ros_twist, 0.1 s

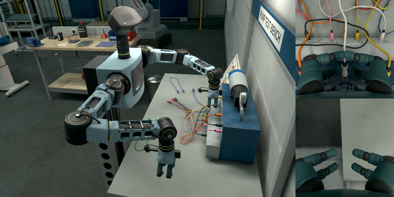R 345 -400 184, 0 0 -100, 1 100 0, 29, tips 19 -22 109, 19 23 109, -19 23 109, -19 -23 109. L 511 190 144, 0 0 -100, 1 100 0, 0, tips 19 4 108, 19 -5 107, -19 -12 108, -19 12 108. Base. Camera 483 -1048 917, -25 83 -50, 96 26 -6

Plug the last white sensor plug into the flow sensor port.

right_twist: {linear: {x: 0.000, y: 0.000, z: 0.000}, angular: {x: 0.00, y: 0.00, z: 0.00}}
right_gripper: {position: 0.029}
right_thumb: {thumb_x: 0.000, thumb_y: 0.000, thumb_z: 0.000}
right_index: {index_x: 0.000, index_y: 0.000, index_z: 0.000}
right_middle: {middle_x: 0.000, middle_y: 0.000, middle_z: 0.000}
right_ring: {ring_x: 0.000, ring_y: 0.000, ring_z: 0.000}
left_twist: {linear: {x: 0.038, y: -0.007, z: 0.000}, angular: {x: 0.00, y: 0.00, z: 0.00}}
left_gripper: {position: 0.000}
left_thumb: {thumb_x: 0.000, thumb_y: 0.000, thumb_z: 0.000}
left_index: {index_x: 0.000, index_y: 0.000, index_z: 0.000}
left_middle: {middle_x: 0.000, middle_y: 0.000, middle_z: 0.000}
left_ring: {ring_x: 0.000, ring_y: 0.000, ring_z: 0.000}
cmd_vel: {linear: {x: 0.000, y: 0.000}, angular: {z: 0.00}}
